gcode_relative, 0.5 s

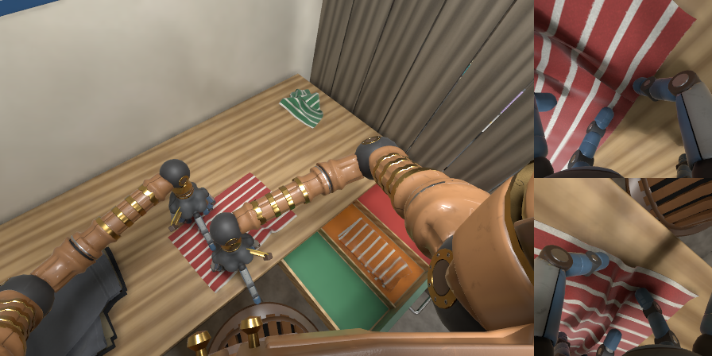R 370 16 839, 0 0 -100, -25 97 0, 58, tips 0 -39 179, 146 0 157, 0 39 179, -146 0 157. L 567 126 843, 0 0 -100, -28 96 0, 45, tips 0 32 179, 146 0 157, 0 -33 179, -146 0 157. Base. Head -15 57. Camera 104 -17 1738, 52 -14 -84, -26 -97 0

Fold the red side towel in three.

T1 G91 G1 X0.0 Y0.0 Z0.0 A0.0 B0.0 C0.0 S62.6
T1 M100 (middle) 0.0 -1.0 0.1
T2 G91 G1 X-0.3 Y0.5 Z-4.3 A0.0 B0.0 C0.0 S46.0
